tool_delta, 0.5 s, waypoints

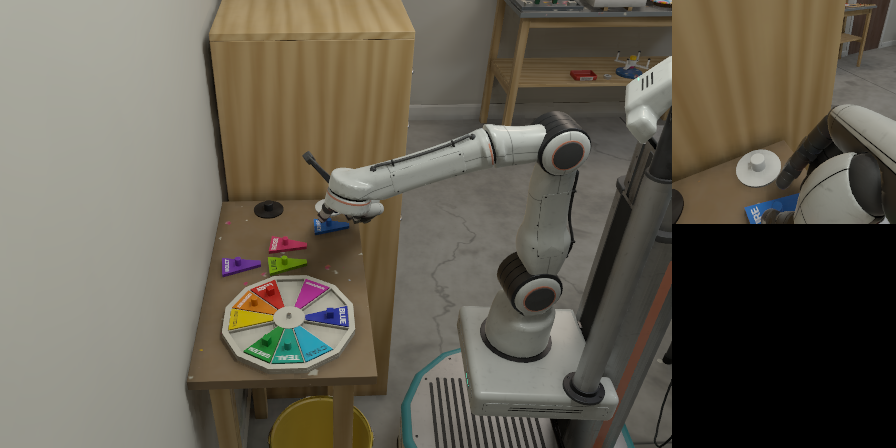R -9 830 1205, -44 81 39, 66 -1 75, 14, tips 21 42 177, 22 91 178, 9 62 106, -14 57 94, -31 56 85. Camera 881, 0 58 81, 100 0 0

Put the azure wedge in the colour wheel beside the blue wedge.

R489500515500500500490t500507500i501492500m500500499r500500500l501500499
